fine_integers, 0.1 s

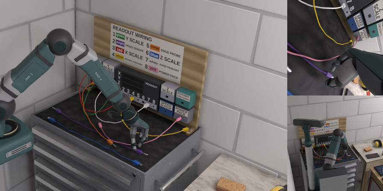R 507 -335 24, -21 -31 -93, 98 -9 -19, 17, tips 13 10 124, 20 44 118, 5 40 64. Base. Camera -689 -1315 1118, 68 56 -48, 66 -75 6
50701,-33485,2427,21846,20549,-5699,1727,1257,950,12386,2018,4360,11814,506,3994,6380,0,0,0

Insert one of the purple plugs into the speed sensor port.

50730,-33526,1811,21841,20534,-5702,1795,1273,936,12385,2017,4355,11809,503,3953,6436,3,0,1
